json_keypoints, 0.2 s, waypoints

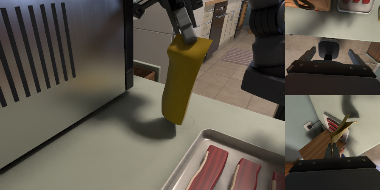R 557 -286 1040, 62 62 -48, -64 6 -76, 3. L 444 -45 1054, 0 0 -100, 0 -100 0, 110. Camera 902 -153 1130, -72 -48 -49, -57 82 2
{"right": {"points": [482.6, -360.4, 1097.2, 564.7, -286.7, 1048.7, 549.9, -285.4, 1031.1]}, "left": {"points": [443.9, -45.3, 1174.4, 443.7, -110.0, 1054.3, 443.6, 20.0, 1054.5]}}

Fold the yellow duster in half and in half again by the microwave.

{"right": {"points": [482.8, -360.4, 1097.2, 565.5, -286.6, 1049.4, 549.5, -285.3, 1030.3]}, "left": {"points": [443.6, -45.1, 1174.1, 443.6, -110.1, 1054.1, 443.5, 19.9, 1054.2]}}
